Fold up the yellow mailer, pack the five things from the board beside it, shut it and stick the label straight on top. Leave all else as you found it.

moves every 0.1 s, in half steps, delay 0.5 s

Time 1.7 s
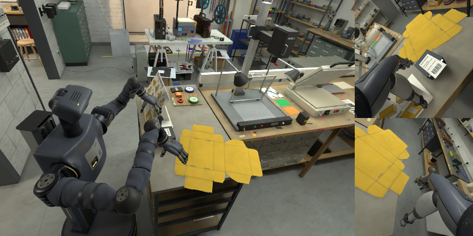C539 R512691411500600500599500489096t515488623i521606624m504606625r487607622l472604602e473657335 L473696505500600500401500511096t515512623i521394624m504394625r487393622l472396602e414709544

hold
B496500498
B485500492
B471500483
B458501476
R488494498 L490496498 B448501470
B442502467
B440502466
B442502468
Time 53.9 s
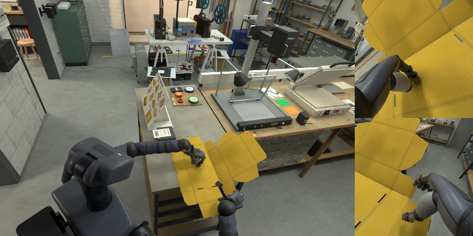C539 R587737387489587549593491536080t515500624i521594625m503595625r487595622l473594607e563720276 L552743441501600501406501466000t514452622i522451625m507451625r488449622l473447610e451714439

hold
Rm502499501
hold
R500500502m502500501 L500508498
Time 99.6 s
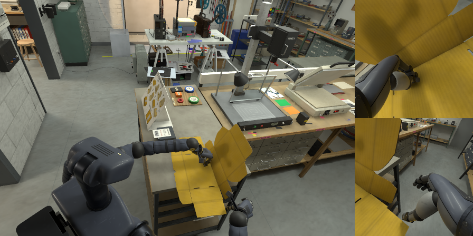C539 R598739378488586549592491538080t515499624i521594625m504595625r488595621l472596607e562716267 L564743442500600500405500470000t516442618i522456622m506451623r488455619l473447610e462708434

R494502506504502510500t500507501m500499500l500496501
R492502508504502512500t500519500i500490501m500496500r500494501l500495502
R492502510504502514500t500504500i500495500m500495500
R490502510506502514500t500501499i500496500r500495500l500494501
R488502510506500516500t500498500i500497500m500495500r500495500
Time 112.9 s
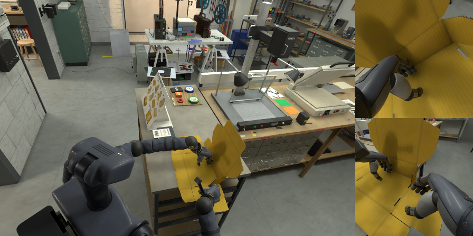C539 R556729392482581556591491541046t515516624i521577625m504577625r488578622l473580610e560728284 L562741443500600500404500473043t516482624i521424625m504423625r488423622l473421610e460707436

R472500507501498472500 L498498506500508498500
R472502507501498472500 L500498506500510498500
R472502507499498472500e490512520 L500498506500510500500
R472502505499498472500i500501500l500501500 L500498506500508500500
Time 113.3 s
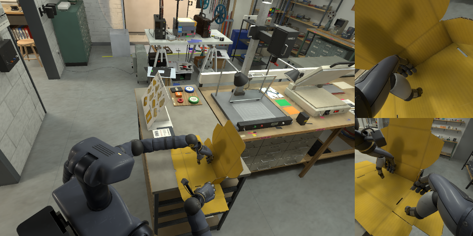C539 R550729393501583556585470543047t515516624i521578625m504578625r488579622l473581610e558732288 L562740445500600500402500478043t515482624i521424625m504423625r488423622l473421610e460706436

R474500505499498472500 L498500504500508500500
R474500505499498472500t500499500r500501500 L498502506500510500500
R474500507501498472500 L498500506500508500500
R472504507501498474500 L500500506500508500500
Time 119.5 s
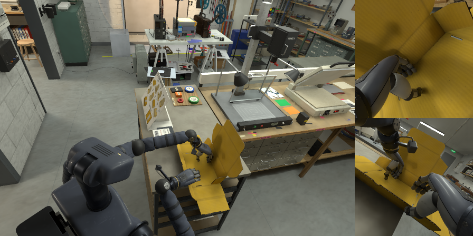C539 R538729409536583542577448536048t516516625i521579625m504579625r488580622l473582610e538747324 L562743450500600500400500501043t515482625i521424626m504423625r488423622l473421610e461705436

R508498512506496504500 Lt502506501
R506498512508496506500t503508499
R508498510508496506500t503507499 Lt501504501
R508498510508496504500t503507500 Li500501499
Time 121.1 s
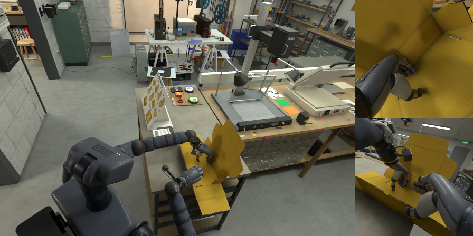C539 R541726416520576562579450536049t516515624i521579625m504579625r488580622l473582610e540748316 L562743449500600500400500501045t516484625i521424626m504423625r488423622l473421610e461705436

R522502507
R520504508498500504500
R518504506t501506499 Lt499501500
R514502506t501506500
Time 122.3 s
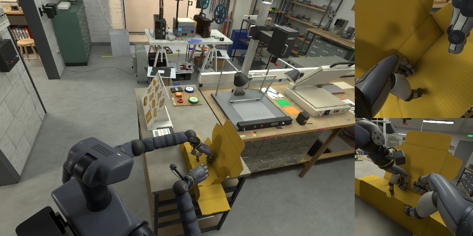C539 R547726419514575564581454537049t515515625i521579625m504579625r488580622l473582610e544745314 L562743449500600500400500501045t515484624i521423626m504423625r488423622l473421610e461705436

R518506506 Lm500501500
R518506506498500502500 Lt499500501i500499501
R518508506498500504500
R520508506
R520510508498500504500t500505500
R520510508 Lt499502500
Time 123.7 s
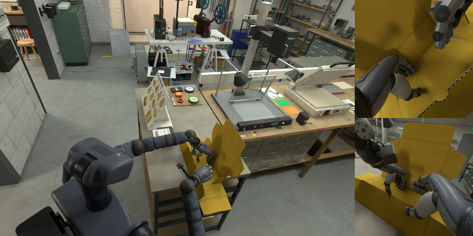C539 R554728420508578562584461539049t515515624i521579625m504579625r488580622l473582610e546744313 L562743449500600500400500501043t515482624i521424626m504424625r488423622l473421610e461705436

R514516506498500502500 Lm500499500
R512516504t498505499 Li499500501
R512518506498502502500 Lt501504501
hold
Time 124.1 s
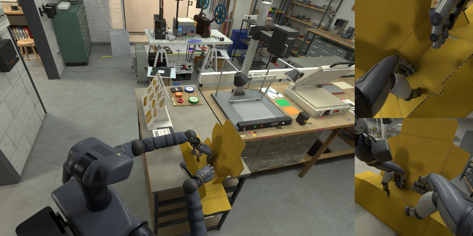C539 R557730421505579561584464540049t516515624i521579625m504579625r488580622l473582610e547743313 L562743449500600500400500501043t515482624i521424625m504424625r488423622l473421610e461705436

Rt496506500
Lt501505501
Rt496507500
R506514504 Lt502505501
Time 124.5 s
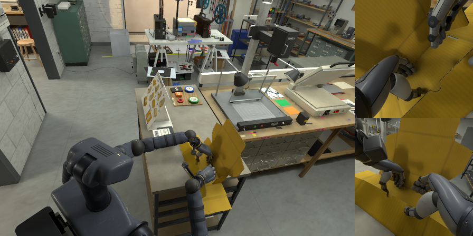C539 R558731421503579561585466540050t517514624i521579625m504579625r488580622l473582610e547743313 L562743449500600500400500501043t514482624i521424625m504423625r488423622l473421610e461705436

R502508504500500496500t495507499e504498494 L498514506
R496502502502498492500t495507499 L498512506t502506500
R488492498502500490500 L498512504
R480486494504500490500t496506499 L498512502
R468482493506500488500
R462486489504500488500
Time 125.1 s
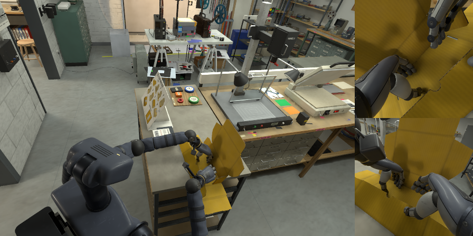C539 R558731421503579561585466540050t516514625i521579625m504579625r488580622l473582610e548743313 L562743449500600500400500501043t514482625i521424626m504423625r488423622l473421610e461705436

R462492487502502488500t499502500 Li501499499
R462498485500502488500t499500500
R464504481494506486500t500499500 Lt500503501
R467508479488508486500t500498500e490504514
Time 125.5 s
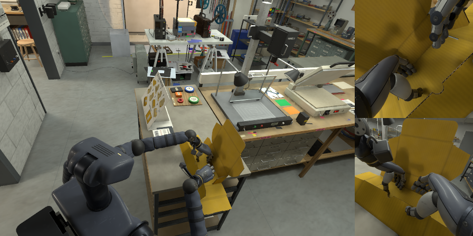C539 R554728421508577563583460539047t513517624i521579625m504579625r488580622l473582610e547744313 L562743450500600500400500501045t516484624i521424625m504423625r488423622l473421610e461705436

R473510475488508486500t501498500 Lt499502501i499500501
R475512471492504486500t501497501 Lt499502500
R477518465496500488500t502497500
R479518460498498488500
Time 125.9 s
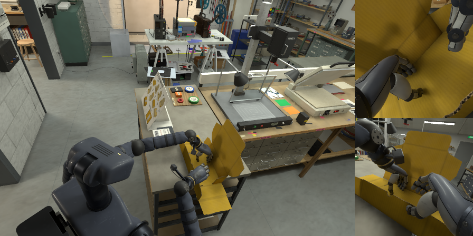C539 R546726417516576563579452538045t513519624i521579625m504579625r488580622l473582610e543746314 L562743450500600500400500501045t516484624i522424625m504423625r488423622l473421610e461705436

R479518460498496486500t501499500e505502454
R483518460500494486500 Lt499501500
R491518458500492488500
R495518456500490490500 Lt498501500i501501500
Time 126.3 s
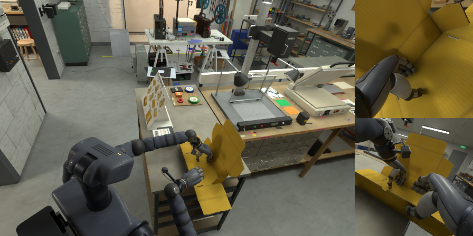C539 R540728411527578557576446538048t514516624i521579625m504579625r488580622l473582610e541748312 L562743450500600500400500501045t516484625i521423625m504423625r488423622l473421610e461705436

R495514458500490490500
R495512464500490490500 Lt498500500
R497510472500492492500
R498508480500494494500
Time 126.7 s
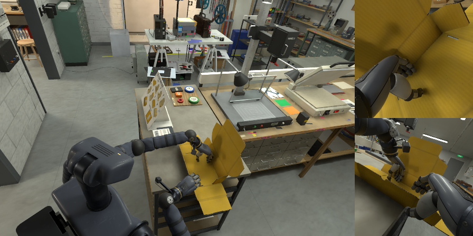C539 R536732400533575558567439541050t515514624i521579625m504579625r488580622l473582610e543748300 L562743449500600500400500501045t516484624i521423625m504423625r488423622l473421610e461705436

R500506490
Lt498499500
hold
R500500500 Li500501500
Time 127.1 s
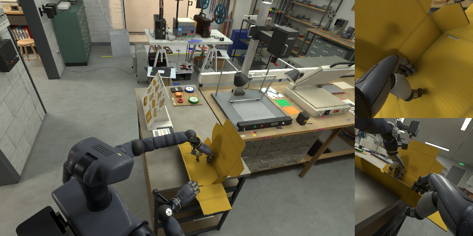C539 R535734393534572560560434545050t515514624i521579625m504579625r488580622l473582610e545744287 L562743449500600500400500501045t515484624i521424625m504423625r488423622l473421610e461705436

R502500500
R508500502e512490498 Lt498498500
R516500502 Li499501500
R524500499
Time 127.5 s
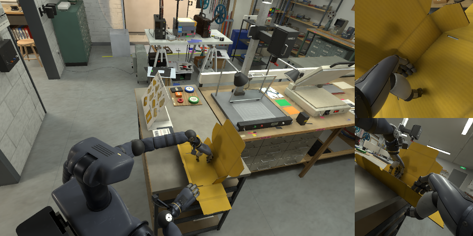C539 R535735391534572561558433546050t515514624i521579625m504579625r488580622l473582610e545743285 L562743449500600500400500501045t515484624i521424625m504423625r488423622l473421610e461705436

R528502497
R532502499
R536500501
R536498503498496500500
R536496503498492500500 Lt499497499
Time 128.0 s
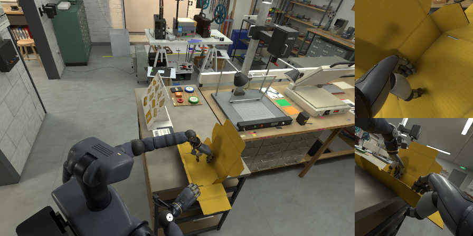C539 R538735390534572561558433546050t515514624i521579625m504579625r488580622l473582610e548741283 L562743449500600500400500501045t515483624i521424625m504423625r488423622l473421610e461705436

R532490507498488498500
R530486511498486498500 Li500501499
R526488513496484498500 Lt500499500
R524490515496484498500 Li501501500
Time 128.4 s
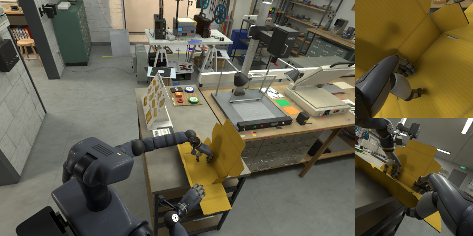C539 R544735390534572561558433547050t515514624i521579625m504579625r488580622l473582610e552736279 L562743449500600500400500501045t515483624i521424625m504423625r488423622l473421610e461705436

R522490517496482496500 Lt500500501i500499501
R520490520496482496500t499502500 Lm500501501
R521492522496482498500
R519492524498484498500t499503500 Li500499500m500501500
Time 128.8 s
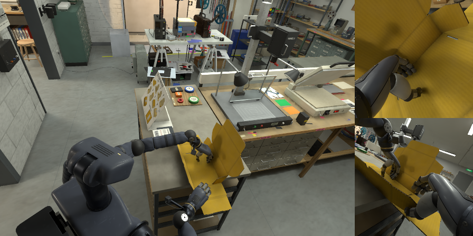C539 R551733392529573562553434553051t515513624i521579625m504579625r488580622l473582610e558727276 L562743449501600500400501501042t514482624i521424625m504423625r488423622l473421610e461705436

R513492522498484498500 Lt500501501
R509494522498482498500t499503500 Lt500502500
R509496522498482498500
R507496522498482498500
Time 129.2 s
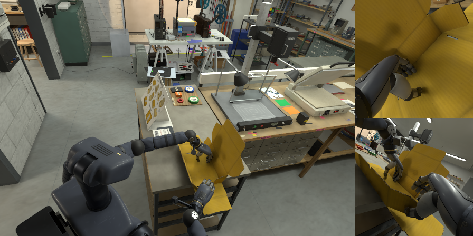C539 R555731396523574563544434562051t515513625i521579625m504579625r488580622l473582610e563720275 L562743449500600500400500501042t514481624i521424625m504423625r488423622l473421610e461705436

R504496520498482498500t500503499 Lt500503500
R504494518498482498500
R500496518498482498500 Lm500499500
R498498518500482496500t500502500 Lt500503501
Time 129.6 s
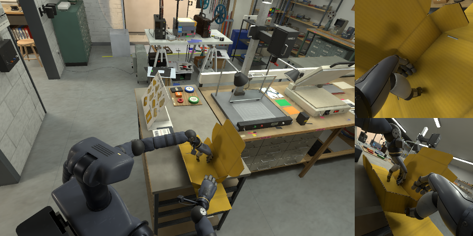C539 R557729400516575564534435568050t515514625i521579625m504579625r488580622l473582610e565716276 L562743449500600500400500501042t515481624i521424625m504424625r488423622l473421610e461705436

R496498520500482498500
R496496520498484498500
R496496520498484498500 Lt501504500
R492498518500482496500t500501500
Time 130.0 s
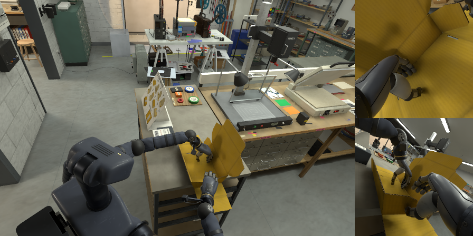C539 R558728404508576565524436573049t515515624i521579625m504579625r488580622l473582610e568711278 L562743449500600500400500501042t515482624i521424625m504424625r488423622l473421610e461705436

R490498516500482496500
R490496516500482496500
R488496516500482494500 Lt501504501
R488498516500484494500t501501501
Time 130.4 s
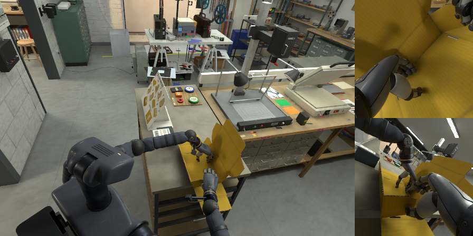C539 R556727408502576565513436576049t515515624i521579625m504579625r488580622l473582610e571707281 L562743449500600500400500501043t515482625i521424625m504423625r488423622l473421610e461705436

R486498516500484494500
R486500514500484494500t501501500
R484500514502484496500 Lt500505500
R484500514502484496500t501501500
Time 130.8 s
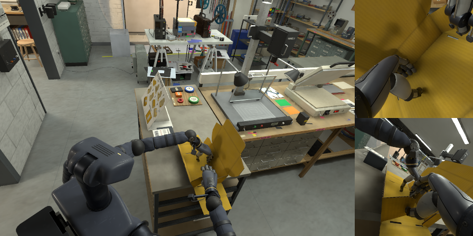C539 R554727411495576564500436577049t514515624i521579625m504579625r488580622l473582610e574701285 L562743450500600500400500501043t515482624i521424625m504423625r488423622l473421610e461705436

R484500514500482494500
R486502514500484494500
R482502514502486494500t501501500
R480504512502488494500
